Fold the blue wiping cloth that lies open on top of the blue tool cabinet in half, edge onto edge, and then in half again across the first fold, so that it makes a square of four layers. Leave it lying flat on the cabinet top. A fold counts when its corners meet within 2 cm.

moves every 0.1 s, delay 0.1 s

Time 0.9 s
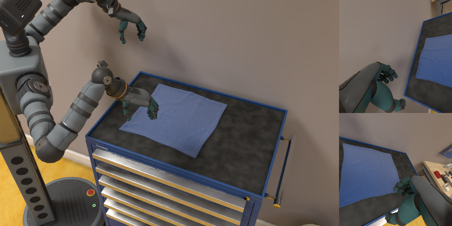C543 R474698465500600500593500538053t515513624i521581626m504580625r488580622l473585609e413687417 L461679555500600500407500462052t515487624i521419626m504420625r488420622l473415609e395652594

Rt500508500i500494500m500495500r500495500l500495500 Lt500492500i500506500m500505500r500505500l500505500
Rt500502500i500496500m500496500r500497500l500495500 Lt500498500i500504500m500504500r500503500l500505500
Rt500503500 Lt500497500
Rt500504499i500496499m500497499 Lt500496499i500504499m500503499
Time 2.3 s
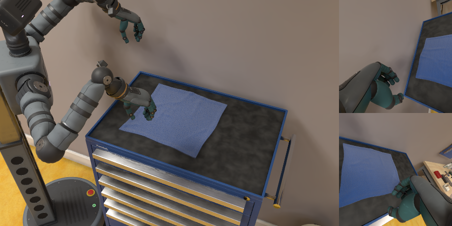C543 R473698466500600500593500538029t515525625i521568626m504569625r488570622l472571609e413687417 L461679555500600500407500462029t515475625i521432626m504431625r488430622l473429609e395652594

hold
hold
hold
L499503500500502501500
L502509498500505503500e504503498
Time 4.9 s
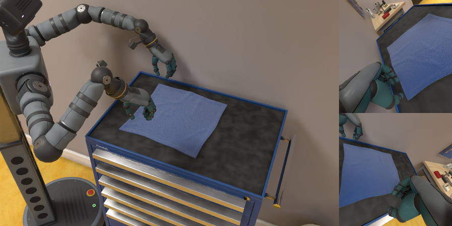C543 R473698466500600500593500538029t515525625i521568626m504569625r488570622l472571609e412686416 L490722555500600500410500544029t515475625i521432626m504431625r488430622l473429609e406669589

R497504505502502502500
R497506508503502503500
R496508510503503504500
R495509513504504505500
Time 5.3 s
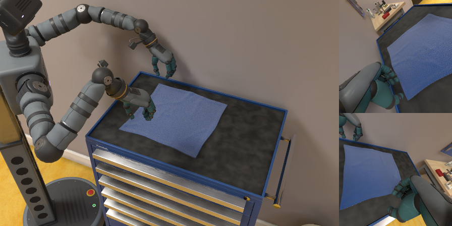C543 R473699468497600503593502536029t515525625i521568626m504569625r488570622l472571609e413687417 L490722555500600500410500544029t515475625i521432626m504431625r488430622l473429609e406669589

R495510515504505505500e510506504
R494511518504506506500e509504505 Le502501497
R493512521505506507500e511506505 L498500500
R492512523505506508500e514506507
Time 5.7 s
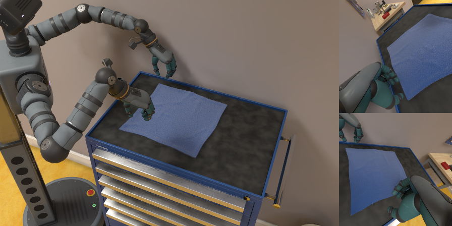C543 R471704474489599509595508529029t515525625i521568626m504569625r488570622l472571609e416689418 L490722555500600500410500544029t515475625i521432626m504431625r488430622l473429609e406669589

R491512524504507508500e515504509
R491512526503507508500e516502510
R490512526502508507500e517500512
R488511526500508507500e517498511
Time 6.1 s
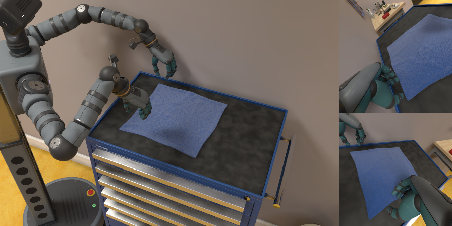C543 R467710485478596517596519520029t515525625i521568626m504569625r488570622l472571609e421690422 L490722554500600500410500544029t515475625i521432626m504431625r488430622l473429609e406669589

R487510525499509507500e517495512
R487510524498510506500e516493513 Le502502497
R487510521497510504500e515490513 Le502503497
R488509518496510503500e513489513
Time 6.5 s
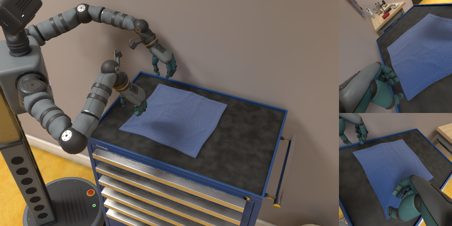C543 R462715496471594519596529506029t515525625i521568626m504569625r488570622l472571609e428688427 L490722555500600500410500544029t515475625i521432626m504431625r488430622l473429609e406668588

R488509514495511502500e512486513
R489509510494512501500e511484514
R491508506493513500500e509482512
R493507502493513498500e507481512
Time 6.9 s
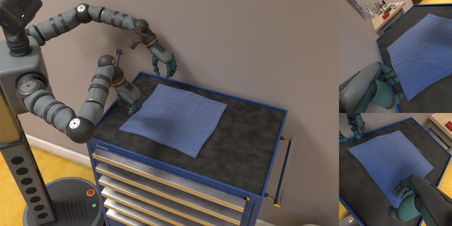C543 R457719502471594517594531487029t515525625i521568626m504569625r488570622l472571609e433682433 L490722555500600500410500544029t515475625i521432626m504431625r488430622l473429609e406668588

R494506499493513496500e505481511
R495505495493514495500e503480511
R497503493493513495500e502480510
R498501491493513494500e501481509
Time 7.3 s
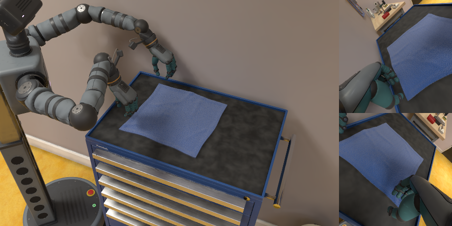C543 R455722501479597512591524465029t515525625i521568626m504569625r488570622l472571609e435673437 L490722555500600500410500544029t515475625i521432626m504431625r488430622l473429609e406669588

R499501489493512494500e500483509
R500500488494511494500e498484507
R500498489495510494500e498485507
R500498489496509494500e497487504
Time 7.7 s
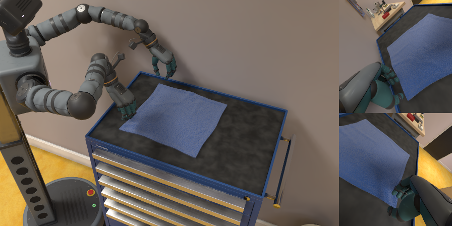C543 R456723496490599505584512447029t515525625i521568626m504569625r488570622l472571609e434665440 L490722555500600500410500544029t515475625i521432626m504431625r488430622l473429609e406669588

R500498490497508495500e497489504
R500498492497506496500e499492504
R499498495498504497500e499494503
R499499497499503498500
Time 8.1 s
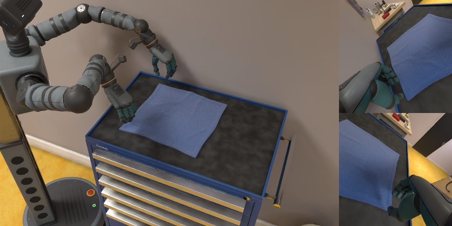C543 R457722491498600501577502437029t515525625i521568626m504569625r488570622l472571609e432660441 L490722554500600500410500544029t515475625i521432626m504431625r488430622l473429609e407668588

R499499499
hold
hold
R498510500499500499500 L497510500499500499500
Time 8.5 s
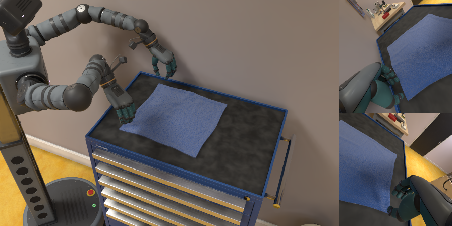C543 R458722490500600500576501435029t515525625i521568626m504569625r488570622l472571609e432659442 L490722555500600500410500544029t515475625i521432626m504431625r488430622l473429609e407669588

R498520499498500498500 L496520499499500498500
R499522499 L497523499499500498500
R499520499499499498500 L498519499499500498500
R498517499 L497517499
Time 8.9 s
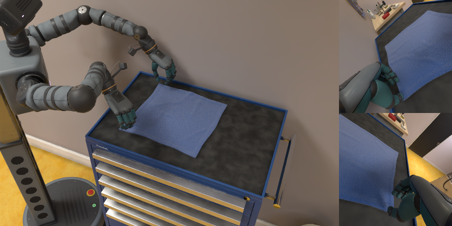C543 R458730490502600499576498435029t515525625i521568626m504569625r488570622l472571609e434662443 L490730554502600499410503544029t515475625i521432626m504431625r488430622l473429609e406671590

R498513500 L497514500
R498511501 L497511501
R498509501 L498508501
R498507500 L498507500
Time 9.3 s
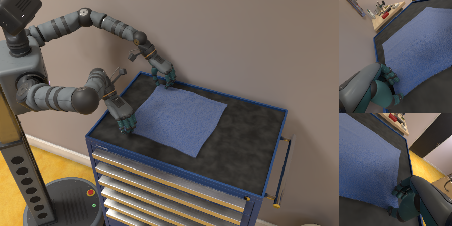C543 R457735490503600498576496435028t515526624i521569626m504569625r488570622l472571609e436664445 L490735554503600498410504544028t515474624i521432626m504431625r488430622l473429609e407674591

Lt500501500
R500506499499501501500 Lt500502500
Rt500498501m500500501
Rt501498501 L499507500500500500500m500500501
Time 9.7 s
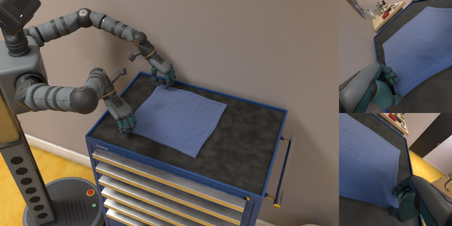C543 R457735490503600498576497435028t514526624i521568626m504569625r488570622l472571609e437665445 L490735554503600498410504543028t515475624i521432626m504431625r488430622l473429609e407675591

Rt501498501
Ri500501499 L498506501i500499500
Rt501497500 Li500499499
Rt502497501 Lt500502501i500499499
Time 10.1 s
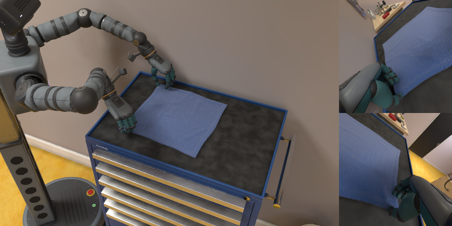C543 R458735490503600498576497435028t514526624i521568625m504568625r488570622l472571609e437665445 L490735554504600498410504543028t515475624i521432625m504431626r488430622l473429609e407675591

R498504500m500501500 L498504500
R498502500t502498500i500502500m500500501r500498500l500498500 L498502500i500499500
Rt501504499i500499500m500498499r500494500l500495500 Lt501499500m500502499r500505500l500504500
Rt501507499i500497500m500497499l500495500 L498502501t501493499i500502500m500503499r500506500l500506500
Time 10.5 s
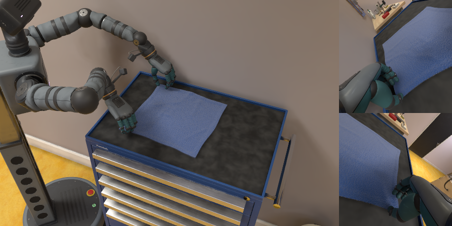C543 R458735490502600498576497435029t514525624i521570625m504568625r488569622l472570609e437665445 L490735554503600499410503543029t515475624i521431625m504432626r488431622l473429609e407675591

Rt501508499
Rt501506499m500498500 Li500502500
Rt501502500r500499500l500498500 L498502500t500498500m500502500r500502500l500502500
Rt500499500r500498500 Lt500501500
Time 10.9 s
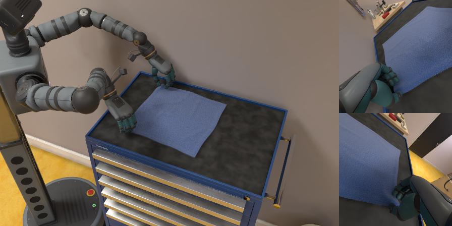C543 R458735490503600498576497435018t515533623i521567625m504565624r488564622l472566609e437665445 L490735554503600499410504543021t516469623i521433625m504434625r488436622l472435609e407675591

Rt500501500i500498500m500498500l500498500 Lt500498500i500502500m500502500r500502500
Rt501514496i500492498m500495499 Lt501486495i500509498m500505498l500501500
R498501500t503527488i499485495m500491497r500499500 Lt503472488i499516495m500509497
Rt504531484i499482493m500490496r500498500l500499500 Lt504468484i499518494m500511497r500501500l500502500
Rt503524487m500492497l500498500 Lt503477488i499515495r500502500l500502500
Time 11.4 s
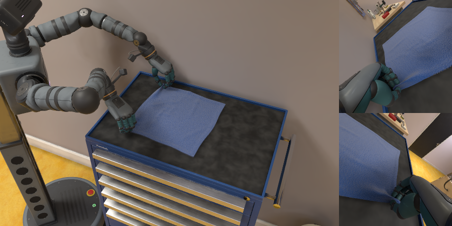C543 R458735489503600498576496435002t516543620i521561623m504560623r488562622l472564609e437665445 L490735554503600498410504543002t517457619i521440623m504439623r488438622l472436609e407675591

Ri500484495m501492498r500498500l500498500 Lt503477488i500516494m501508497r500503500l500503500
Rt504523487m501491497r500498500l500497500 Lt503476487i500518494m501509497r500504500l500503500
Rt504524487i500482494m501490497r500497500l500497500 Lt503475486i500519493m501510496l500503500
Rt504525486i499482493m500490497r500497500l500497500 Lt503475486r500503500l500503500
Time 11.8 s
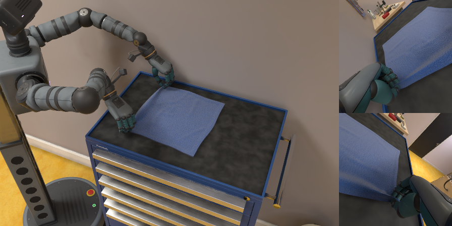C543 R458735489503600498576496435000t516545620i521560624m504559624r488559622l472561609e437665445 L490735554503600498410504543000t517455620i521440624m504441624r488442622l472440609e407674591

Rt503526485i499481492m500489496r500497500l500497500 Lt503474485i498520492m500511496r500503500l500503500
Rt503527485r500497500
Lt503474485i499521492
Ri498480493m501489496l500499500 Lt504473484m501510496r500501500l500501500
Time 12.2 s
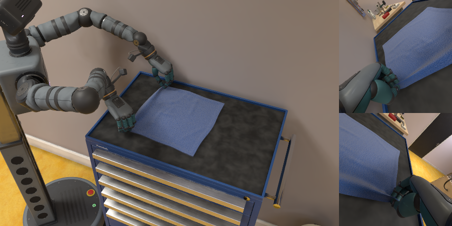C543 R458735489503600498576496435000t517545620i522560624m504558624r488556622l472557609e437665445 L490735554504600498410504543000t516455620i519440625m504444624r488445622l472443609e407674591

Rt503527484i498480492 Li500522491r500501500l500502500
Rt504528484r500499500l500498500 Lt502472484m501509496r500502500
Rt504529483i498479491m500488495r500498500 Lm500508496
Li489519492m500508497r500502500l501502500
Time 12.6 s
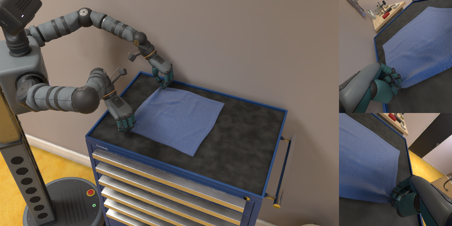C543 R457735489503600497576496435000t517544621i523559625m505557625r488554622l472556609e437665445 L490735554504600498410504543000t520453620i531442625m505448623r488447622l472445609e407674591

Rt502530483m500488495l500499500
Ri490483492m501489495r500499500l500498500 Lt502474484i491522491
Ri490483493r500499500 Li496524490r500501500l500501500
R499500500t502529482i493480491r500498500 L498500501i497525489
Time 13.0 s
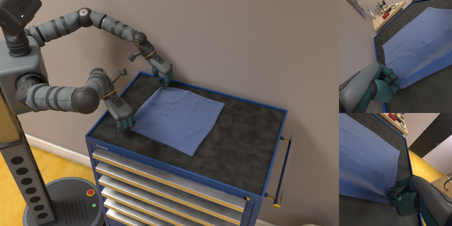C543 R458735489503600498576496435000t518546621i527557625m503553624r488552622l472554609e437665445 L490735554504600498410504543000t517451620i523440626m504450623r488449622l473447609e407675591

R498493499i497477490e497495499 L497494500t503474484m501507497r500501500
R498485500t502529482m501490495l501499500e495491498 L496485500r500501500l500501500
R497478500500499500500e493491496 L495476501
R496473500e492492493 L493472501499499499500t503474484
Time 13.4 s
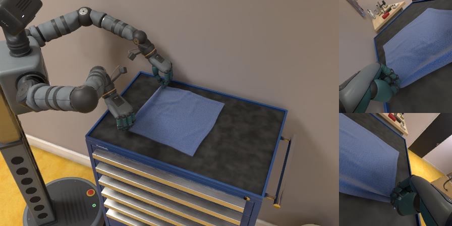C543 R458732489503600498576497435000t517547621i522560626m503553624r488551622l472553609e435663444 L490732554503600498410503543000t517451620i524440626m504450623r488450622l472448609e406673592

R496468499500498500500e489491492 L491468501499498497500
R496465499500497501500e488490491 L489465502498497495500i496526489m501508496
R494464498501497501500e487491491 L486464502498496494500t503474483r500501500
R493465498501496501500m502490496 L483465502498496494500
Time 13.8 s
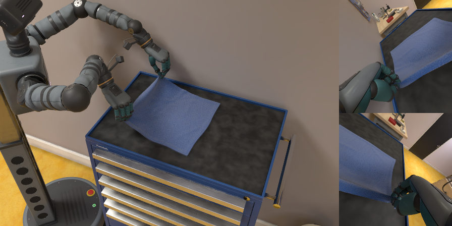C543 R457719489502600498578497437000t517547621i520560626m503553624r488550622l473552609e430659440 L487719554508600497409508541000t517450620i523439626m504450623r488450622l472448609e401664595

R492467497500495501500 L480466502497496494500t503473483e478474509
R491469497500496501500 L477469502497495493500l500501500
R491474497501496501500i500475489 L475474503497495493500
R491481497501495500500 L476481502497496493500i497527488
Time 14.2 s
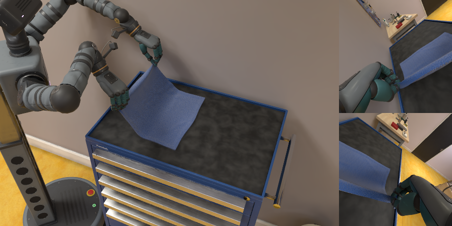C543 R454704487501600499582499442000t517547621i520560626m504553624r488550622l473552609e425656436 L479704554518598494408519534000t517450620i522439626m504450623r488451622l472449609e390651599

R494489498500497500500 L485490501498497496500
Rt503529482 L494497501
Lt503473483
hold
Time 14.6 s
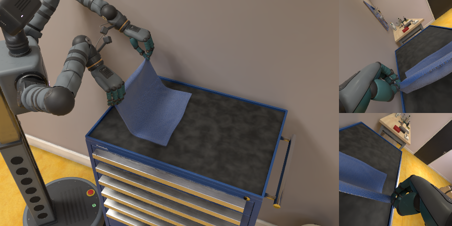C543 R451698486500600500584500446000t517547621i519560626m504553624r488550622l473552609e423656434 L473698554525597492408526529000t518450620i523439627m505450624r488451622l472449609e383644600

hold
hold
L497499500
hold
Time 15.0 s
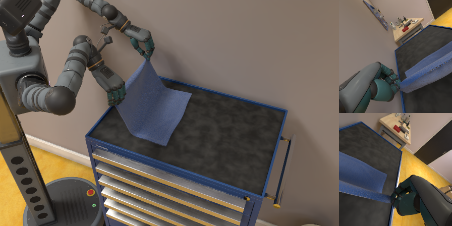C543 R452699486500600500584500446000t517547621i519560626m504553624r488550622l473552609e423656434 L473699555524597492408526529000t518450620i523439627m505450624r488451622l472449609e383644600

L498500500
hold
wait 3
R509503497 L510503497499501497500
R521507493 L521507494498501495500
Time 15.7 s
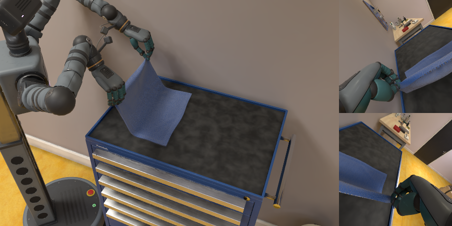C543 R452699486500600500584500446000t517547621i519560626m504553624r488550622l473552609e423656434 L474699554525597492408526529000t518450620i523439627m505450624r488451622l472449609e383644600

R529512491499501499500 L528512492497500494500e523515491
R530516491 L530515491497500493500e525521493
R528518491 L528517491498500493500e525527495
R526520492 L525519492498500493500e523531497
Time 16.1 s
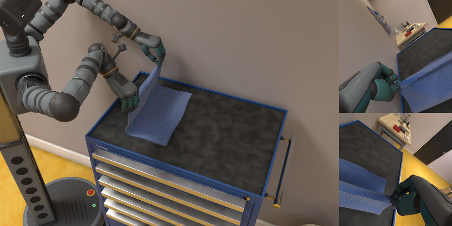C543 R465705482500600499584499445000t517547621i519560626m504553624r488550622l473552609e425661432 L487705550533594489411535529000t518450620i523439627m505450624r488451622l472449609e392651597

R524522493500501498500 L523521493497501492500e522534498
R522523493 L523523494497501493500e520538498
R520524493499501498500 L521523495498500493500e518539497
R519524494 L518523495498500493500e515539496
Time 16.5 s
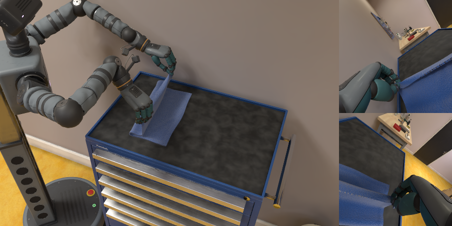C543 R476715479501600499583498444000t517547621i519560626m504553624r488550622l473552609e427666432 L499714547542590485415545529000t518450620i523439627m505450624r488451622l472449609e401665596

R515522496 L514521496498500494500
R512520497e507512502 L511519497498500495500
R509518497e506513500 L509517497499500496500
R507517497e506512501 L507516498
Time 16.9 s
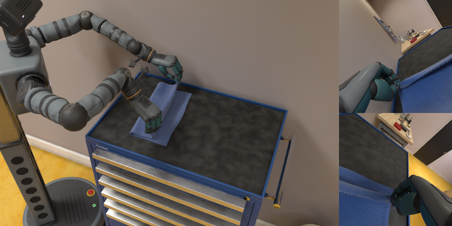C543 R484725477502600498583497444000t517547621i519560626m504553624r488550622l473552609e429670432 L506723545549586483419552528000t518450620i523439627m505450624r488451622l472449609e406680595

R505515498 L505514499
R503513499 L503512499
R501507500 L501507500
hold
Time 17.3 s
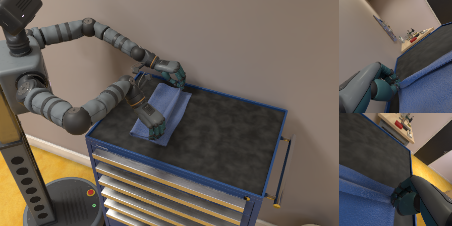C543 R486732476502600498583497444000t517547621i519560626m504553624r488550622l473552609e431674432 L509729544550585483420552528000t518450620i523439627m505450624r488451622l472449609e408686592

hold
hold
Rt503525486i500478491m501493497r500502500l499502500 Lt502478486i496524490m500506497r500498500l499498500
Rt500505496i501492496m501504499r499509501l498510501 Lt499497497i497509495m500494500r499488501l498491501
Rt498481503i503508499m500517501r500521501l500516501 L498499500t497521503i497493498m500483501r499476502l500483501
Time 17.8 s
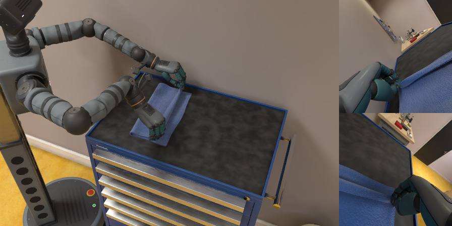C543 R487732476502600498583497444000t518547621i517561626m504553624r488552622l472554609e431674433 L509729544550585483420553528000t519450620i525439627m504450624r488450622l472448609e408687591

Rt497472504i503513500r500517500l500519500 Lt496530504i496487499m500477502r501483500l501479500
Rt496470504i501514500m500519501r501509499 L497499501t497534505i497488499m500477502r501492498
Rt499485501i501508500m500509500r500507499l501508499 Lt499517502i498491500m500484501r500494498l501492499
Rt500496500i500502500m500504500l501504499 Lt500504500i499497500m500494500l500496499
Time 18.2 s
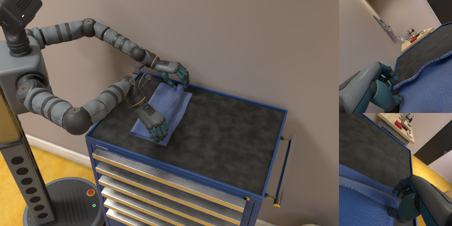C543 R487732476502600498583497444040t515519625i521574625m504573625r488570622l472574610e431674433 L509729544550585483420553528040t515481624i521426625m504426625r488430621l472426610e408687591

Rt500501500i500499500 Li501501500m500501500r500496500
R499498500t500502500l500501500 Li501502500m500504500
hold
R498498501 L497499500
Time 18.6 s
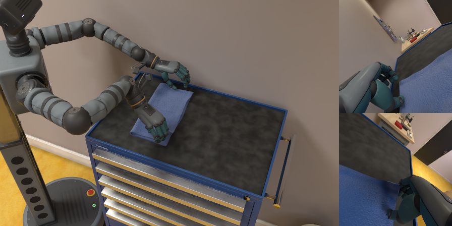C543 R487731476502600498583497444041t515519624i521574625m504575625r487575622l473577609e431674432 L509729544550585483420553528041t515481624i521425625m504425625r488425621l472424609e408687592

L497498500
hold
L498499500
R499498500 L498499500
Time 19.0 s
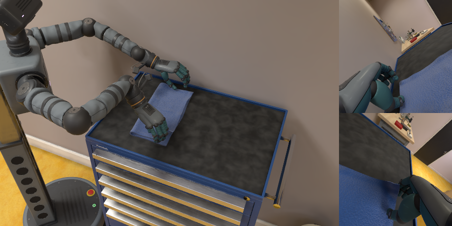C543 R486731476502600498583497444040t515519624i521574625m504575625r487575622l473577609e431674432 L509729544550585483420553528041t515481624i521425625m504425625r488425621l472423609e408686592

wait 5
R499499501
hold
hold
hold
R499490500 L497487501
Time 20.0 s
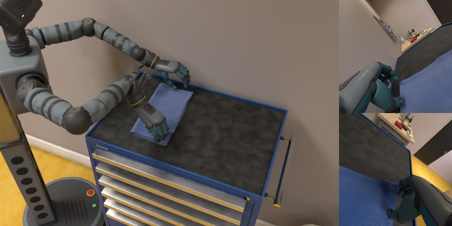C543 R487731476502600498583497444040t515519624i521574625m504575625r487575622l473577609e431674433 L509729544550585483420553528041t515481624i521425625m504425625r488425621l472423609e408686591

R499482500 L496474501
R499479501500498499500 L493465502
R498481501500494500500 L491464502500500501500
R497486501499488500500 L491470503501500502500
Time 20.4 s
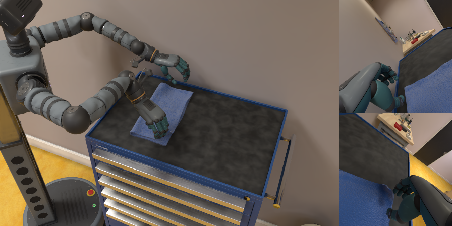C543 R487725476503600498583497445040t515519624i521574625m504575625r487575622l473577609e430673432 L508719545550585483420553528041t515481624i521425625m504425625r488425621l472423609e407678592

R497491501500484500500 L492478502502500503500e495470489
R498493501500483500500 L492482502501500503500e496482494
R497494501500482500500 L492482502501500504500e496493501
R497495502500482500500 L491483503501500504500
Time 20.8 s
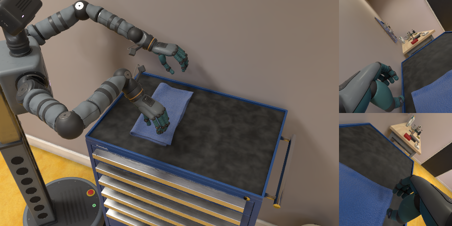C543 R487720476503600499593497464040t515519624i521574625m504575625r487575622l473577609e426674428 L506708546547587485418549528041t515481624i521425625m504425625r488425621l472423609e404665590

R497495502500482500500 L490482503501500504500
R496496502500482500500 L490482502501501504500
R496496501500483500500 L490482502501501503500
R496496501500483500500 L490483503501500503500
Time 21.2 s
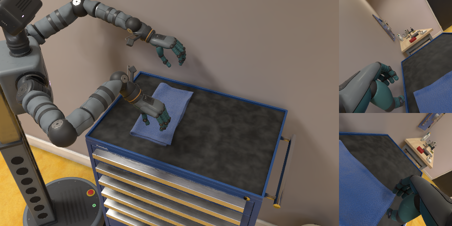C543 R486718477503600499600497491040t515519624i521574625m504575625r487575622l473577609e422678423 L503700547541590486415543530041t515481624i521425625m504425625r488425621l472423609e403662592

R497497502500482500500 L490483504501500503500
R496498502500482501500 L490483504501500504500
R496498502500482501500 L490484504501500504500
R496498501500482500500 L490484504501500503500
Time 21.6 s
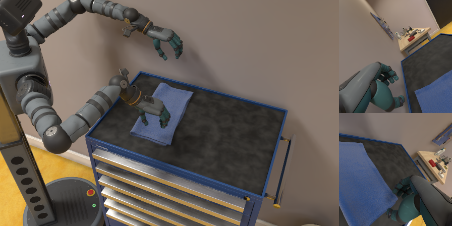C543 R485717478502600500598498518040t515519624i521574625m504575625r487575622l473577609e418681420 L499693548536592487413538531041t515481624i521425625m504425625r488425621l472423609e401660593

R496499501500482500500 L489485504501500503500
R496499502500483500500 L489486504501500504500
R496499502499483500500 L489487505502500504500
R496500502499482500500 L489488505502500503500
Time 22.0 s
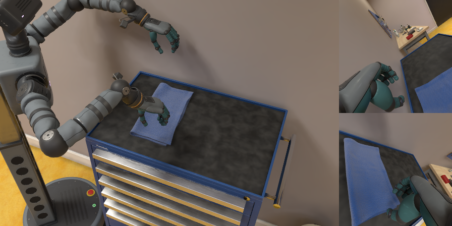C543 R484717478502600500590498544040t515519624i521574625m504575625r487575622l473577609e416683419 L495686550531594489411533531041t515481624i521425625m504425625r488425621l472423609e399657593

R496501502500482500500 L489489504501500503500
R496501502500482500500 L488490504501500504500e497493497
R495501501500482500500 L488491505501500504500
R495501502500482500500 L488492505501500503500
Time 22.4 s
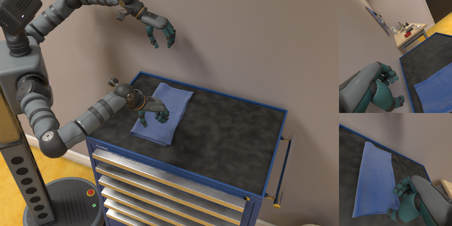C543 R483717479501600500574499567040t515519624i521574625m504575625r487575622l473577609e416684419 L491682551526596491409527532041t515481624i521425625m504425625r488425621l472423609e397654593

R496502502500482500500 L489493504501500503500
R496502502500482501500 L489495504501500503500
R496503502500483501500e506493505 L489497505502500504500
R496503502500483500500 L488498505502500504500
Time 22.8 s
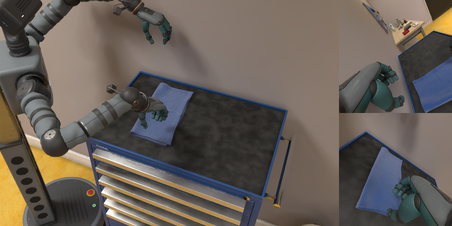C543 R481718479500600501553499585040t515519624i521574625m504575625r487575622l473577609e417683420 L486679553521597492408522532041t515481624i521425625m504425625r488425621l472423609e395652594

R496502502500483500500 L489499504501500503500
R497502502499489500500 L492500503
R498500501
hold
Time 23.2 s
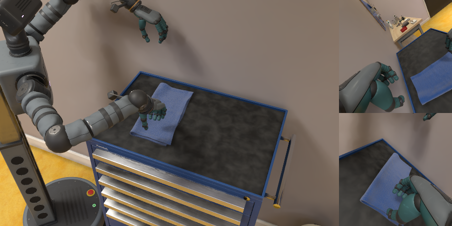C543 R480720480500600500533500595040t515519624i521574625m504575625r487575622l473577609e420681421 L482679555517598494407518532041t515481624i521425625m504425625r488425621l472423609e393651595

hold
hold
hold
L499500501
hold
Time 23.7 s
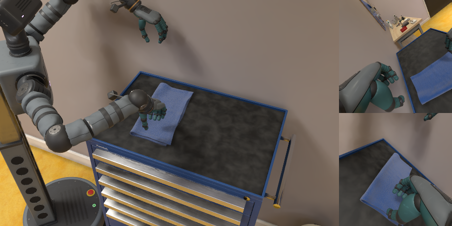C543 R480720480500600500532500595040t515519624i521574625m504575625r487575622l473577609e420681421 L482679555517598494407518533041t515481624i521425625m504425625r488425621l472423609e393651595

hold
hold
R501510500501500500500t500504500i500496500m500496500r500496500l500496500
R505521499502500499500t501509499m500498500
